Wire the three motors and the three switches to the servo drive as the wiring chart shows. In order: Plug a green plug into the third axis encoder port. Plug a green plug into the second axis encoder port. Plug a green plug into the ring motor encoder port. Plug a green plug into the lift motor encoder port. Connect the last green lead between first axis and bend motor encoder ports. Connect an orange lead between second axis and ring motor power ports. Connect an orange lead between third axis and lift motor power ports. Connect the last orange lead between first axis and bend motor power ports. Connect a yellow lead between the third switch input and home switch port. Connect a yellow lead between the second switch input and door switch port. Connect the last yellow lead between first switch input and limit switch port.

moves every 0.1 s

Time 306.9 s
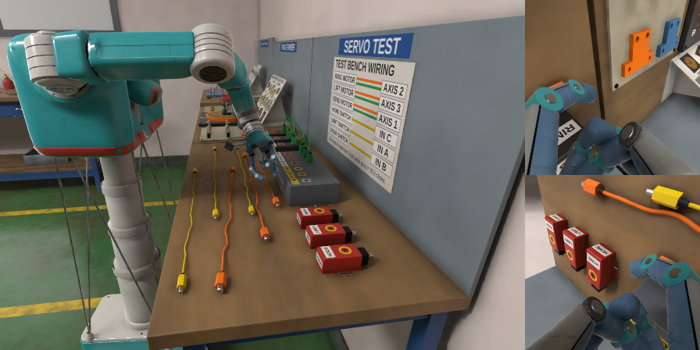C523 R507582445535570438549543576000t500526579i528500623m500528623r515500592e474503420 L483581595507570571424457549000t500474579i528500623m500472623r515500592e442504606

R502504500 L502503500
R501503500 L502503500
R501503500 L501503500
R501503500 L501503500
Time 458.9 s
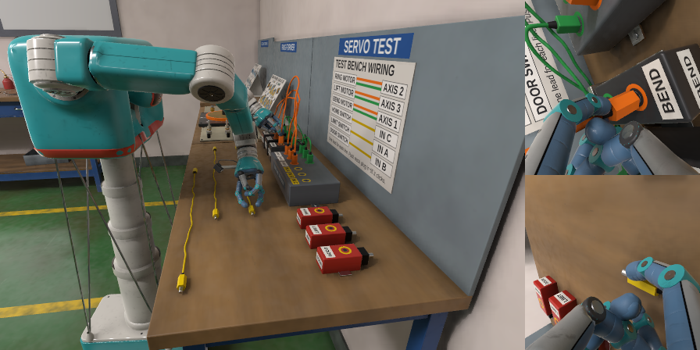C523 R494599434511572432561549562000t500526578i525500624m500525624r516500591e475513417 L517581547569564466428554456000t500475579i511500623m500487623r515500593e431524613

hold
L499501500
hold
L499502500
hold
L499503500
hold
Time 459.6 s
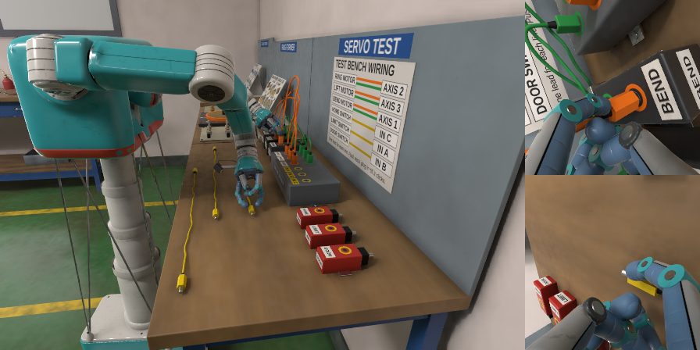C523 R494599434512572432561549562000t500526578i525500624m500525624r516500592e475513417 L517582547569564466429555456000t500475579i511500623m500487623r515500593e431525613

L499504500
hold
L499505500
L499505500
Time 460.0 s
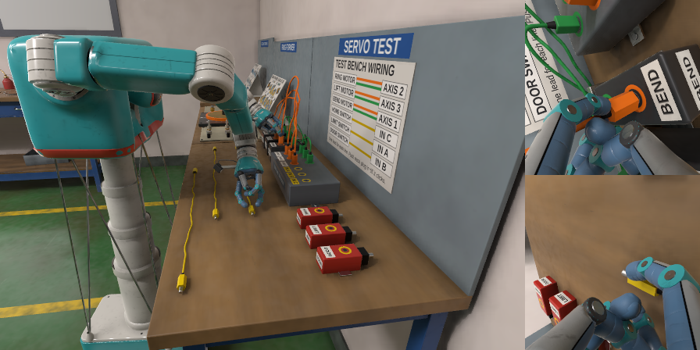C523 R494599434512572432561549562000t500526578i525500624m500525624r516500591e475513417 L517582547569564466429555456000t500475579i511500623m500487624r515500593e431525613

L499505500
L499505501
L499506501
hold
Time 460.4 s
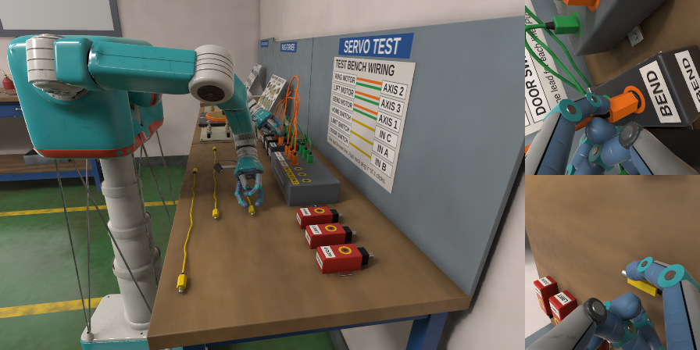C523 R494599434512572432561549562000t500526578i525500624m500525624r516500592e475513417 L517583547570563466429555456000t500475579i512500624m500487624r515500593e431526613

L499506501r504500491
L499507501i489500495
L498507501
L498507501
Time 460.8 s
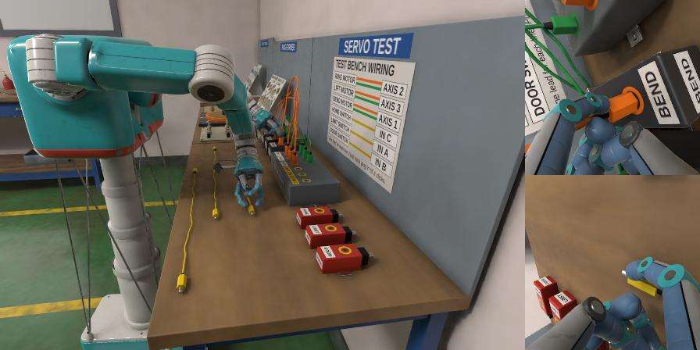C523 R494599434512572432561549562000t500526579i525500624m500525624r516500591e475513417 L517583547570563466429555456000t500475579i512500624m500487624r515500593e431526613

L499506501
L499506500
L499507500
R500499500
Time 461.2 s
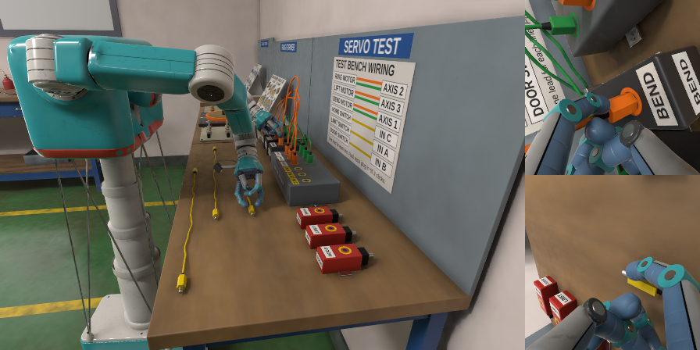C523 R494598434512572432561549562000t500526578i525500624m500525624r516500592e475513417 L517584547570563466429555456000t500475579i512500624m500487624r515500592e431527613

L499508501
L499509501
hold
L499510501
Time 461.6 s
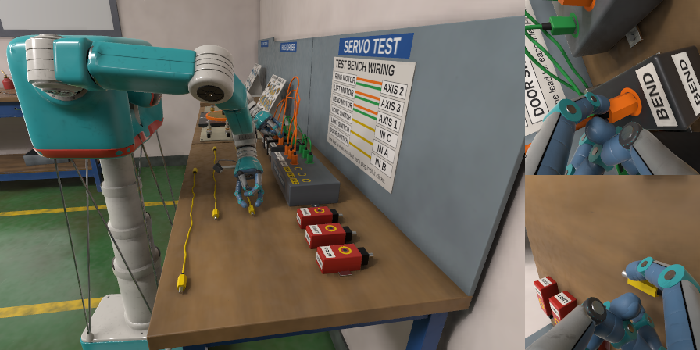C523 R494599434512572432561549562000t500526578i525500624m500525624r516500592e475513417 L517584547570563466429555456000t500475579i513500624m500487624r515500593e431527613

L499511501
L500500500500500500500
L499499501500500502500
hold
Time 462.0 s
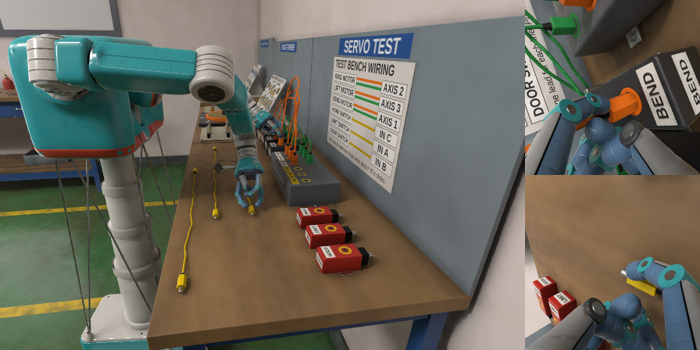C523 R494599434511572431561549562000t500526578i525500624m500525624r516500592e475513417 L517584547569563465429554456000t500475579i512500624m500487624r515500593e430527613

hold
hold
hold
R500499500 L499501500501499501500i496500498m500504499
Lt500502505i506500499m500494499
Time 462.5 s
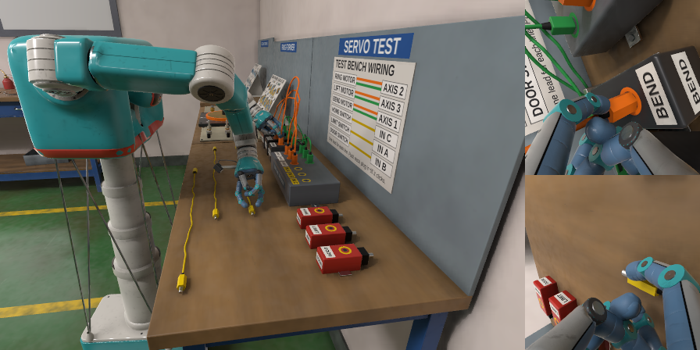C523 R494599434512572432561549562000t500526578i525500624m500525624r516500592e475513417 L517584547569564466429554456000t500475579i512500624m500487624r515500593e431527613

Li506500500r504500492
L499500500t500502506i506500500m500494500
Li506500499m500493499
Li506500499m500493501
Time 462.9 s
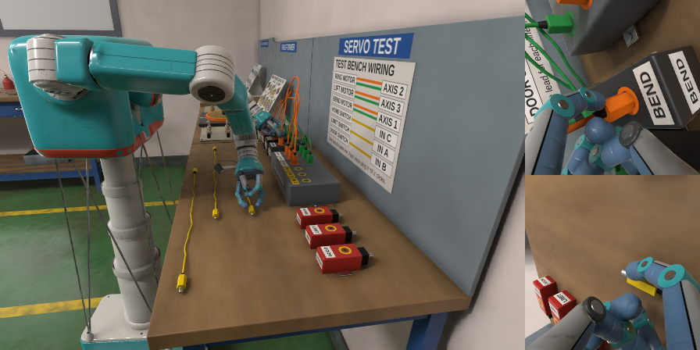C523 R494599434511572431561549562000t500526578i525500624m500525624r516500591e475514417 L517584547569564467428554456000t500474579i519500623m500480623r515500593e431527613

Li508500500m500496501
Li506500501r503500492
Li503500501m500499500
hold
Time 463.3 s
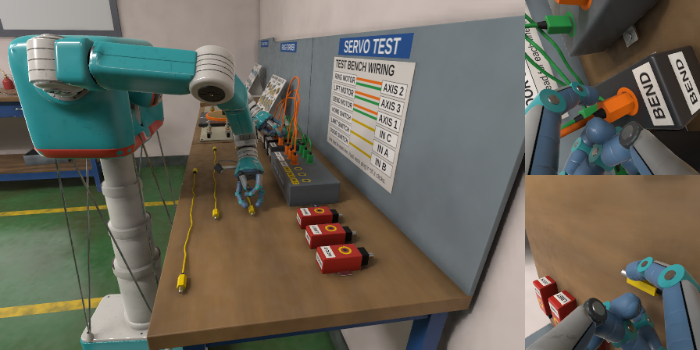C523 R494599434511572432561549562000t500526578i525500624m500525624r516500592e475514417 L517584547569564467428554456000t500474579i525500623m500476624r515500593e431527613

hold
L497497502t500502506i499500500
L493495505
L489492507
L486490508499501499500
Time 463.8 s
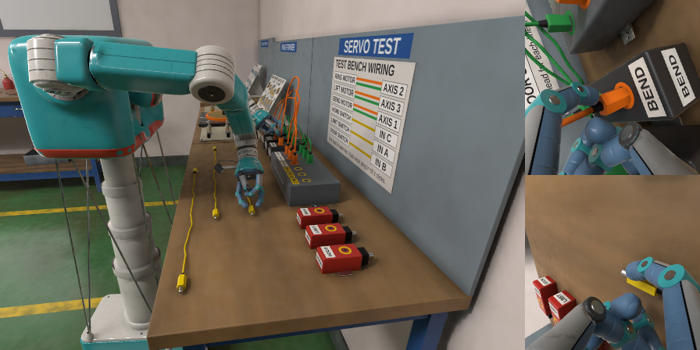C523 R494599434511572431561549562000t500526579i525500624m500525624r516500591e475514417 L515583549569564467428554456000t500474579i525500623m500476623r515500593e428525615

L484489503
L483489497500501500500r504500492
L486490489501502500500r503500492
L491492482
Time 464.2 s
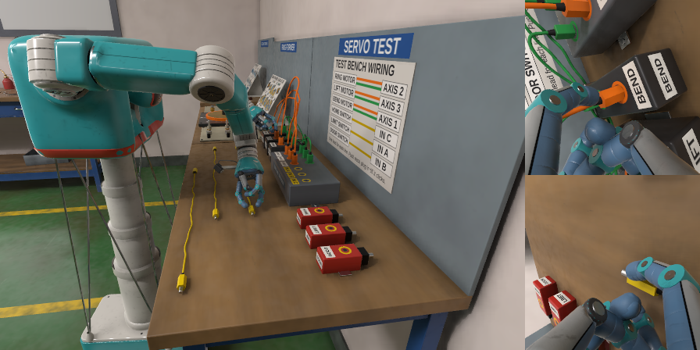C523 R494599434511572431561549562000t500526578i525500624m500525624r516500592e475514417 L508579548569564465428554457000t500474579i525500623m500476623r515500593e425523617

L495494479500502501500r503500492
L498497478500502501500
L503498479501502500500
L508498481500502500500e516502488
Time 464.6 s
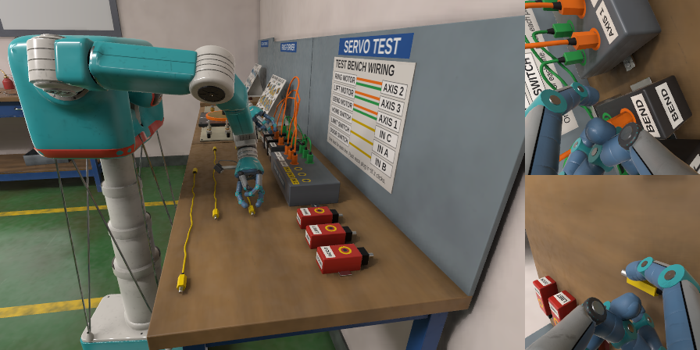C523 R494599434512572432561549562000t500526578i525500624m500525624r516500592e475514417 L508578538567564464426554460000t500474579i525500623m500476623r515500593e429526614

L512498483500502500500
L515498484500502500500
L517499485500503500500
L518499486500503500500
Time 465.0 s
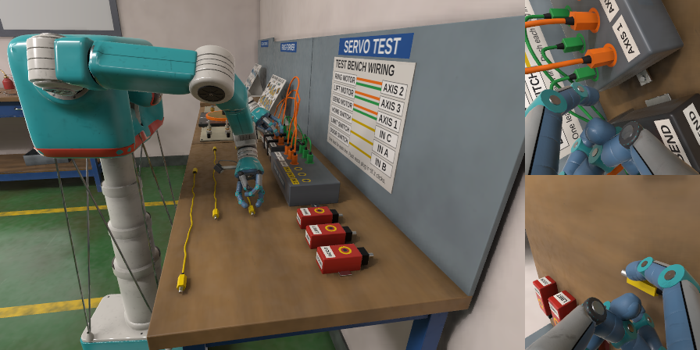C523 R494599434511572431561549562000t500526578i525500624m500525624r516500592e474513417 L514578531566565461425554462000t500474579i525500623m500476623r515500593e437526608

R499498500 L518499489500503500500
L518500491501503501500r503500492
L519501491501504501500
L519501491501504501500
